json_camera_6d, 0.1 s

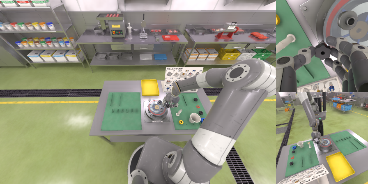R 300 128 899, 0 60 80, -89 -36 27, 31, tips 0 -26 175, 30 17 176, 0 28 178, -30 18 176. Base. Camera 911, 0 -60 -80
{"arm": {"position": [0.300, 0.128, 0.899], "rotation": [-0.453, 0.714, -0.534, -0.891, -0.362, 0.273], "gripper": 0.031, "thumb": [0.000, -0.026, 0.175], "index": [0.030, 0.017, 0.176], "middle": [0.000, 0.028, 0.178], "ring": [-0.030, 0.018, 0.176]}, "base": [0.000, 0.000, 0.000]}

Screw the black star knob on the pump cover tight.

{"arm": {"position": [0.298, 0.128, 0.898], "rotation": [-0.487, 0.694, -0.530, -0.873, -0.387, 0.296], "gripper": 0.016, "thumb": [0.000, -0.015, 0.171], "index": [0.030, 0.017, 0.176], "middle": [0.000, 0.016, 0.175], "ring": [-0.030, 0.019, 0.176]}, "base": [0.000, 0.000, 0.000]}
